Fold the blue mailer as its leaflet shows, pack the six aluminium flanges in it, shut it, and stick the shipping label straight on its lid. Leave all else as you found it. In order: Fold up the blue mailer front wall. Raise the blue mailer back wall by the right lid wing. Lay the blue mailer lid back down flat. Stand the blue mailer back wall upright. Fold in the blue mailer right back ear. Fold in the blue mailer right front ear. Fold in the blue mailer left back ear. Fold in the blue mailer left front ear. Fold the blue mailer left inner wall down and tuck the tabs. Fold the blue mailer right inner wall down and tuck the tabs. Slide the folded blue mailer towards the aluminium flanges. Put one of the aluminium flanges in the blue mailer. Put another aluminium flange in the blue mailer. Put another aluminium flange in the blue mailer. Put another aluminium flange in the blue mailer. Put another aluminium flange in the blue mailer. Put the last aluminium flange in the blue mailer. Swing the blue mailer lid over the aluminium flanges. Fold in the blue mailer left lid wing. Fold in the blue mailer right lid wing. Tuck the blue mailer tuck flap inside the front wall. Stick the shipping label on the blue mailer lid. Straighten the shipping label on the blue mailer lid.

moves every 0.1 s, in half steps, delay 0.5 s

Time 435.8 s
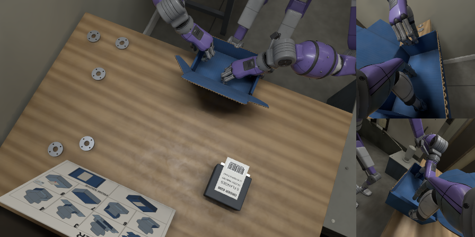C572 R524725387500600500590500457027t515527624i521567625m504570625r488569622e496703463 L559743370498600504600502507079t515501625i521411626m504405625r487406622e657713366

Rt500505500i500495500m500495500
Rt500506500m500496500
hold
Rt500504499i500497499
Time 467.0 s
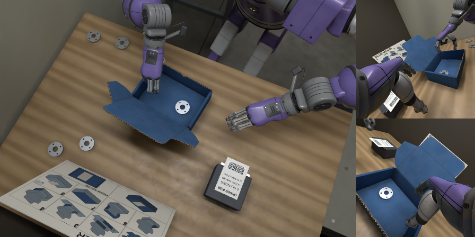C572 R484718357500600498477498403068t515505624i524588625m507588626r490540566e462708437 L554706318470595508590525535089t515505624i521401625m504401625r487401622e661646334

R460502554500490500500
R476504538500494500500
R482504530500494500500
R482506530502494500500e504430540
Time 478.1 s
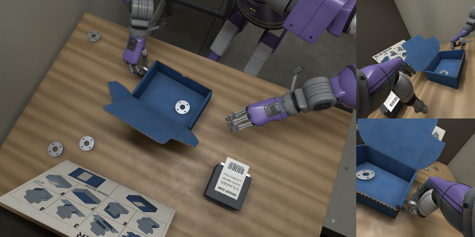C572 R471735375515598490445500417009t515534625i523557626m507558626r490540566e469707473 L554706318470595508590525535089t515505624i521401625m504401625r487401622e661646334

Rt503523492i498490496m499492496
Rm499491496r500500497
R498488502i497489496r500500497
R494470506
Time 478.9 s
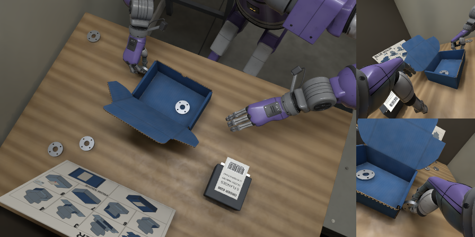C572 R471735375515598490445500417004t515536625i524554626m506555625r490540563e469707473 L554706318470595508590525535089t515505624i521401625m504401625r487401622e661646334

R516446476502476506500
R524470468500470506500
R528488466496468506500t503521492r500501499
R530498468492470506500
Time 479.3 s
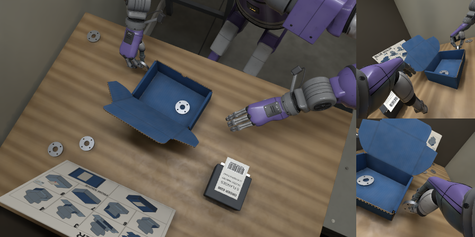C572 R469724376515598490445500417004t515536625i524554626m507555625r490540559e465702471 L554706318470595508590525535089t515505624i521401625m504401625r487401622e661646334

R530500470490470508500
R532502468490468508500r500501499
R532502468490468508500
R532502468490470506500
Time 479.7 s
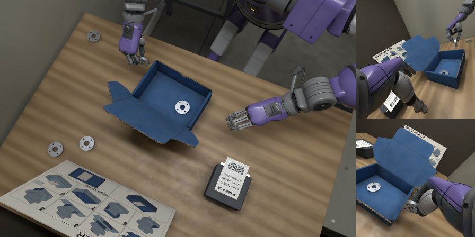C572 R472712372513599493459499409004t515536625i524554626m507555625r490541557e460700462 L554706318470595508590525535089t515505624i521401625m504401625r487401622e661646334

R532504468490470506500
R532506464488470504500
R534512458486470502500
R534520452484470500500
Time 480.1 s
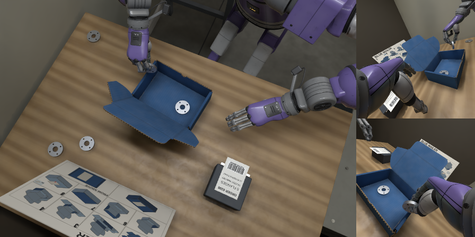C572 R479712365509599490481492402004t515536625i524554626m507555625r490542556e460703456 L554706318470595508590525535089t515505624i521401625m504401625r487401622e661646334

R532524454484472500500
R528526458484472502500
R524530466484470502500
R518538474484470502500
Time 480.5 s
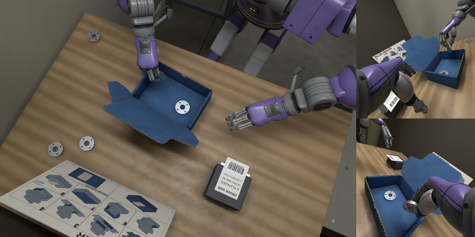C572 R486713357507598484504484401004t515536625i524554626m507555625r490543556e461706451 L554706318470595508590525535089t515505624i521401625m504401625r487401622e661646334

R510548484488478500500
R504554492494490500500
R500550498
R500544500
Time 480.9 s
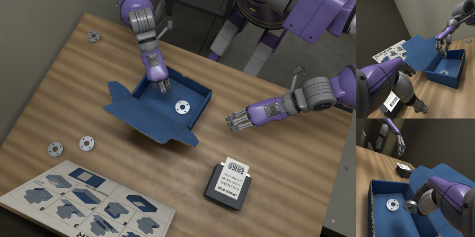C572 R493718347511596475526473407004t515536625i524554626m507555625r490543556e465712445 L554706318470595508590525535089t515505624i521401625m504401625r487401622e661646334

R500530502
hold
R500502500
hold
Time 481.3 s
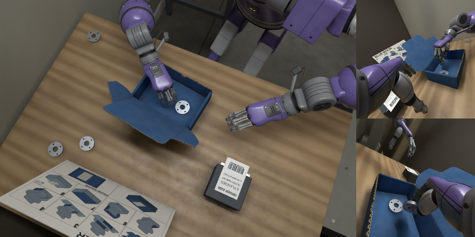C572 R495727343515594470540466415004t515536625i524554626m507555625r490543556e468716446 L554706318470595508590525535089t515505624i521401625m504401625r487401622e661646334

hold
R500500500
R500504500
R500506500t504521492i498489496
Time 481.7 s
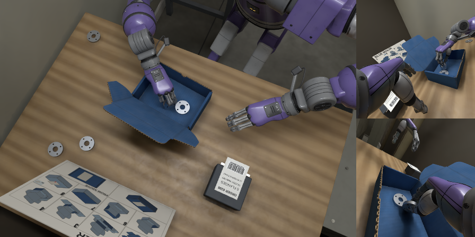C572 R495734343515594469540466415004t515536625i524554626m507555625r490543556e470718448 L554706318470595508590525535089t515505624i521401625m504401625r487401622e661646334

R500506500
R500504500
R502504500
R500500500
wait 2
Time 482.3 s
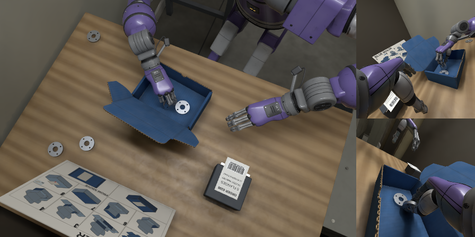C572 R495735343515594469540466415004t515536625i525554626m507555625r490543556e470718448 L554706318470595508590525535089t515505624i521401625m504401625r487401622e661646334

hold
hold
hold
Rt502514495i497493497m499494497
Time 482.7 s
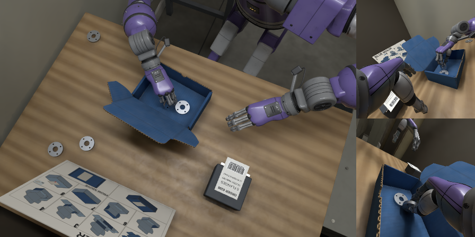C572 R496735343515594469540466415004t515536625i525554626m507555625r490543556e470718448 L554706318470595508590525535089t515505624i521401625m504401625r487401622e661646334

R500502502t501503499i499498499m500498499
Rt500499500i500501500m500501500
Rt500499500i501501500m500502500
Rt500499500i500502500m500502500
Rt500498500i500503500m500503500
Rt500495500i500508500m500505500r500499502
Ri499507500m499505500r500499505
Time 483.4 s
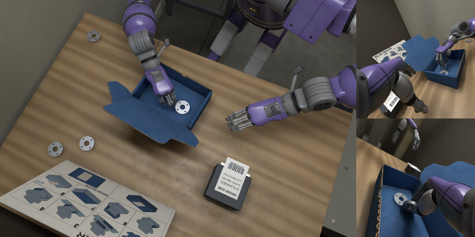C572 R495735343515594469540466415005t515535625i525554626m507555625r490543556e470718448 L554706318470595508590525535089t515505624i521401625m504401625r487401622e661646334

Rt500498500m499503500r500499505
Ri499501499r500499505
Rt500498499i500502499m500503500r500499505
Rt500493500i500507500m500507500r500499505
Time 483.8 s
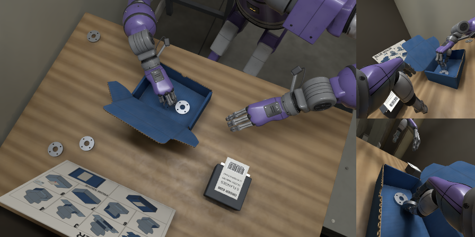C572 R495735343515594469540466415009t515533625i525556626m507558625r490543556e470718448 L554706318470595508590525535089t515505624i521401625m504401625r487401622e661646334

R500500502i500507500r500499503
hold
hold
hold
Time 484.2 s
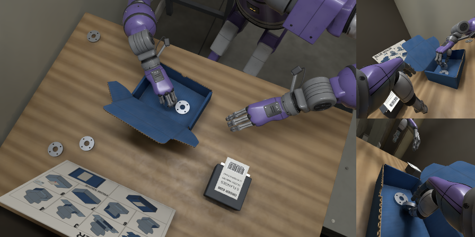C572 R495735343515594469540466415019t515529625i524563626m506563625r490542561e470718448 L554706318470595508590525535089t515505624i521401625m504401625r487401622e661646334

Rt500497500i500503500m500503500
Rt500493500i500507500m500508500
hold
hold
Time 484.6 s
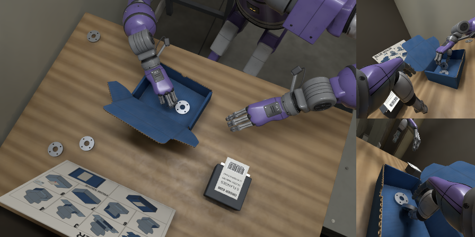C572 R495735344515594469540466415032t515523625i524569625m507569625r490540566e470718449 L554706318470595508590525535089t515505624i521401625m504401625r487401622e661646334

hold
hold
Rt500497500i500503500m500503500
R500502502t500493500i500508500m500507500
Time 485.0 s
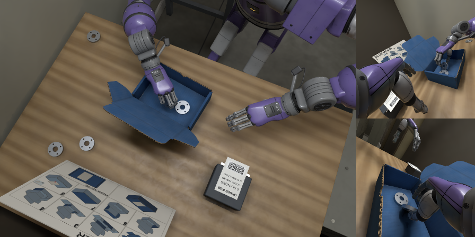C572 R495735344515594469540466415038t515520625i524573625m507572625r490540566e470718449 L554706318470595508590525535089t515505624i521401625m504401625r487401622e661646334

hold
hold
hold
hold
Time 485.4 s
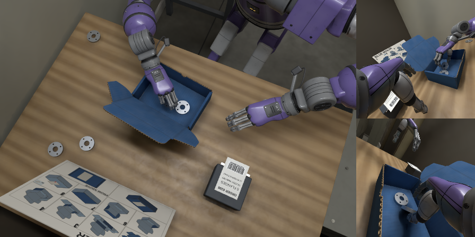C572 R495735344515594469540466415047t515515625i524577625m507577625r490540566e470718449 L554706318470595508590525535089t515505624i521401625m504401625r487401622e661646334

Rt500495500i500504500m500505500
Rt500492500i500507500m500508500
R498502500
hold
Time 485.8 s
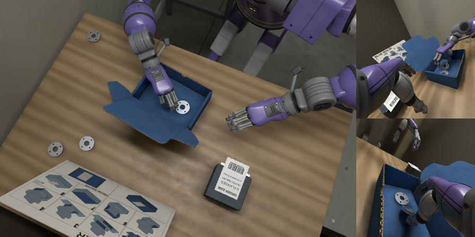C572 R495735344515594469540466415060t515509625i524584625m507584625r490540566e470718449 L554706318470595508590525535089t515505624i521401625m504401625r487401622e661646334

Rt500495500i500505500m500504500
Rt500493500i500508500m500507500
Rt500495500
hold
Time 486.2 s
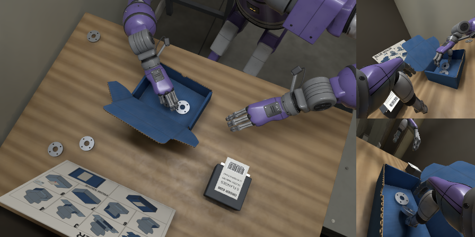C572 R495735344515594469540466415072t515503625i524589625m507590625r490540566e470718449 L554706318470595508590525535089t515505624i521401625m504401625r487401622e661646334

R500502500t501497499i500504500m500505500
Rt501493498i499504500m500508500
Ri499504499
R500500502t500496499i500503499
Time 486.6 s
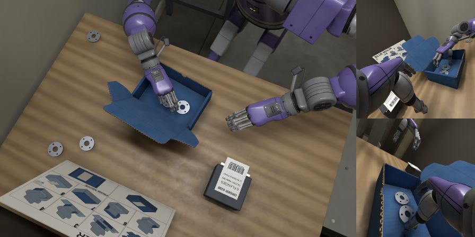C572 R495736344515594469540466415084t514497625i524595625m507595625r490540566e470718449 L554706318470595508590525535089t515505624i521401625m504401625r487401622e661646334

hold
R500500500
hold
hold
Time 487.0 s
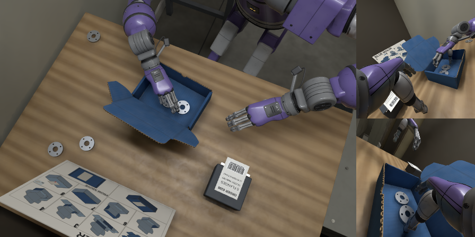C572 R495736344515594469540466415096t515492624i524603625m507602626r490540566e470718449 L554706318470595508590525535089t515505624i521401625m504401625r487401622e661646334

hold
hold
hold
Ri498503499m499491500
Ri495503499m498465492
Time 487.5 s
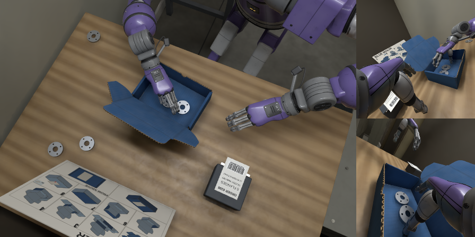C572 R495736344515594469540466415096t515488623i524603625m507606625r490540566e470718449 L554706318470595508590525535089t515505624i521401625m504401625r487401622e661646334

Ri493503499m499444470
Ri494501499m500451455
Rm502474462
hold
Rm500498493
Rm500499495
R500494502t500503501i499500500
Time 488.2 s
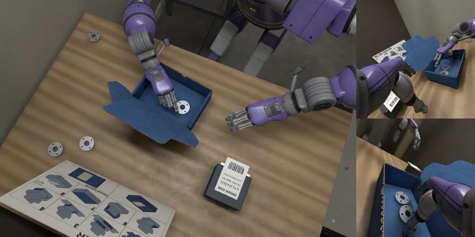C572 R495736344515594469540466415079t515488623i518605624m504558607r490540566e470718449 L554706318470595508590525535089t515505624i521401625m504401625r487401622e661646334

R498472504t500504501i499496501m500500497
R496452508t500499500i500499500m500500499
R494440512504506500500t500503501i500496501
R494442518508514502500t500507501i500495500
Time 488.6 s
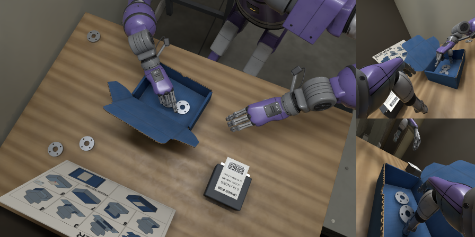C572 R495736344515594469540466415070t515488623i516603625m506544578r490540566e470718449 L554706318470595508590525535089t515505624i521401625m504401625r487401622e661646334

R492450524512522504500t500507501
R490464532516526506500t500508500i500496500
R484478534516528504500t500503500i500496500
R476488538514530502500t500503500i500496500
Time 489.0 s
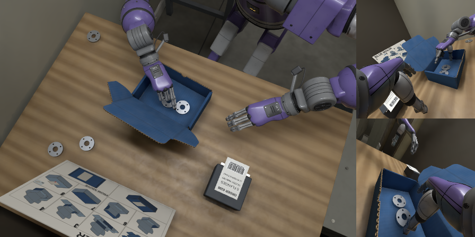C572 R495729345514594470539466414067t515490624i515600625m506543574r490540566e468716449 L554706318470595508590525535089t515505624i521401625m504401625r487401622e661646334

R464496546512530502500t500504500
R454502554512530500500t500503500i500497498
R440504558512532500500t500503499
R432504559512532500500t500503496i500498496
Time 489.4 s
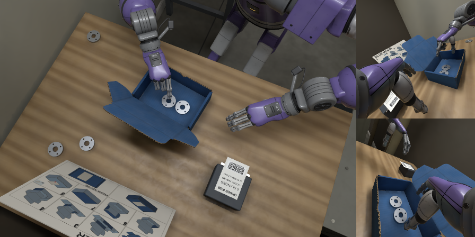C572 R492719351507597477525476406055t515499625i515594626m506543574r490540566e464711449 L554706318470595508590525535089t515505624i521401625m504401625r487401622e661646334

R432504563510532500500t500504497i500499499
R432504563510530500500t500505501i500493499m500500499r500500499
R427506565508528500500t500498501i500499498m501500500r500500501
R425508565506528498500t500500498i500501499e511430576
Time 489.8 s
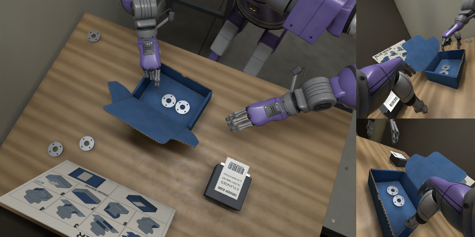C572 R481719364501599486499486401048t515503625i515589624m506543574r490540566e462705460 L554706318470595508590525535089t515505624i521401625m504401625r487401622e661646334

R425510565506528498500t500503500i500499500m500500499r500500499e523456566
R426512563504526500500t500500498i500501499m500500501r499500500e534498550
R421518565504526500500t500501501i500499500r500500499
R423522565504526498500t500497500i500502499m500500501r500500501
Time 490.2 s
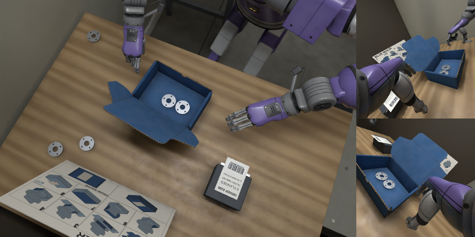C572 R469720375499600492480492402042t515507623i515584623m506543574r490540565e462696472 L554706318470595508590525535089t515505624i521401625m504401625r487401622e661646334

R421522565504526498500t499500497
R422524563504526500500t500503500i500497499m500500499r500500499
R422528559506526500500t500500498i500500498r500501500
R430530551506526500500t500502499i500498500r500501500
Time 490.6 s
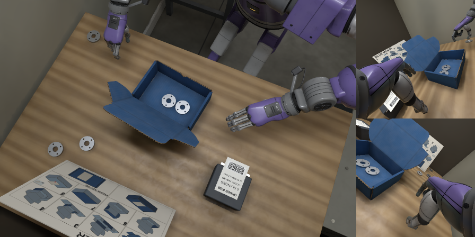C572 R452722389499600495461495408042t516508622i515585621m506543574r490540566e467688487 L554706318470595509590525535089t515505624i521401625m504401625r487401622e661646334

R438538548504522498500t499499498i500502500r500500501
R448544540502516500500t500500497i500501499m500500501
R458554532502510500500t500499498i500501499
R470556520
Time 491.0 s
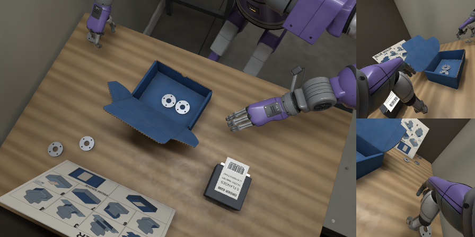C572 R436727403500600497444497417041t515508621i515585620m506543574r490540566e475696492 L554706318470595508590525535089t515505624i521401625m504401625r487401622e661646334

R480550514
R488534508
R494520504
hold
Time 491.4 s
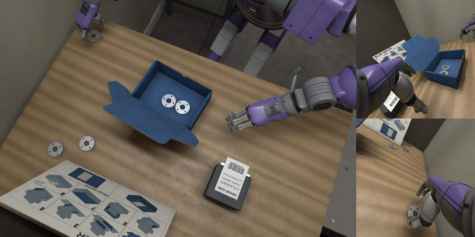C572 R423735413501600499433500426041t515508619i515585619m507543574r490540566e478698493 L554706318470595508590525535089t515505624i521401625m504401625r487401622e661646334

hold
hold
R500502498t500501500i500499500
R500504498500500502500t500505500i500495500m500500498r500500499
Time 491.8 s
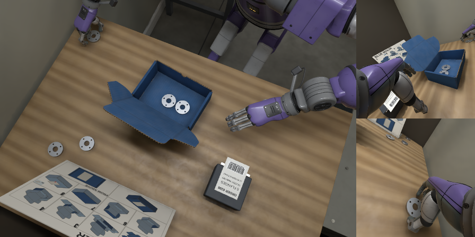C572 R419744415501600500432500427042t515508618i515586619m507543575r490540566e479701493 L554706318470595508590525535089t515505624i521401625m504401625r487401622e661646334

R498506498498500502500t500501498i500498497m499500500
R498508500t500503500i500498500m500500499
R498510500t501509499i501493499m500500498r500500498
R498510498498500502500t501517498i502485498m500500497r500500497
Rt501518497i502485496m500500497r500500497
R498510500t501514498i501491498m500500497r500500497
